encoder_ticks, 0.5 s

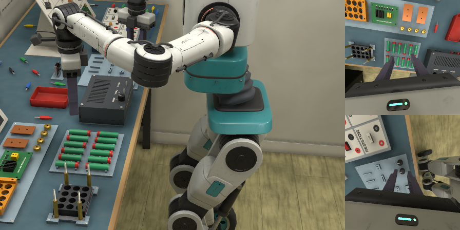R joints 82 71 -95 136 78 -83 2, 306 -264 47, 0 0 -100, -90 44 0, 36. L joints 99 60 -91 105 96 -95 -122, 443 298 161, 0 0 -100, 22 -98 0, 60. Torso joints 341. Base. Camera 178 1660 984, -1 -85 -53, -100 -1 4
2976,2857,964,3599,2941,1105,2075,36,3170,2728,1013,3248,3139,965,665,60,341,0,0,2048

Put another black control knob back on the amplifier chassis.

2934,2848,941,3581,2887,1141,2077,36,3170,2728,1013,3248,3139,965,665,60,341,0,0,2048
